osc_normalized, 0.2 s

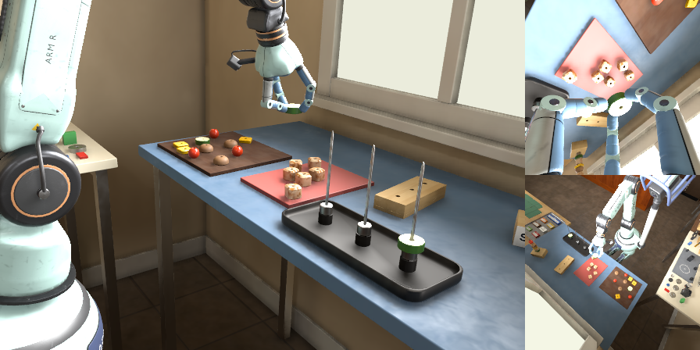R 436 208 184, 32 21 -92, 77 51 39, 34, tips 0 -16 133, 26 14 147, -25 15 147. Base. Camera 108 -740 405, 26 90 -35, 96 -27 3

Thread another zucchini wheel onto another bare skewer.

[0.034, -0.293, 0.058, -0.002, 0.002, -0.065, 0.74, 0.000, 0.000, 0.000, 0.000, 0.000, 0.000, 0.000, 0.000, 0.000, 0.000, 0.000, 0.000]
